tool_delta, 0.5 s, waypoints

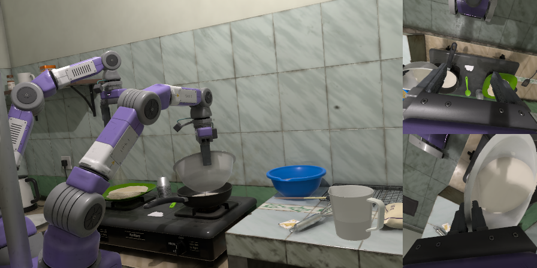R -9 255 1337, 0 100 0, -12 0 99, 13. L -310 94 1382, 0 100 0, -84 0 54, 94. Camera 459, -1 12 99, 99 11 0

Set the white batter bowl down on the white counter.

R500493507488500500487 L501500500
